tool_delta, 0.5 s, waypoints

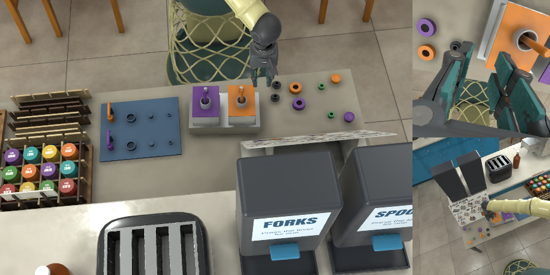R 105 1281 860, 0 100 -1, -100 0 1, 30. Camera 2289, -5 89 45, 100 5 0

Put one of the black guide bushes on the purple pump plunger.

R451444643500500500500
